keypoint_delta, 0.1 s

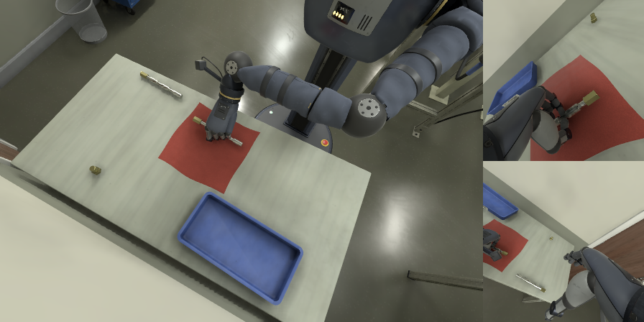R -215 329 561, 0 100 0, -54 0 -84, 96, tips 15 -12 123, 21 106 124, 4 106 125, -13 107 122, -28 104 102. L -45 649 340, 1 100 0, 44 -1 90, 0, tips 18 -34 107, 19 -53 108, 7 -45 62, -10 -43 56, -22 -41 51. Camera 1536, 4 93 36, 100 -5 0

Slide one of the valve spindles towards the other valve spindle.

R500500500 L500499500498500496502500504t501492495i502509495m500501501r500500500l500500500
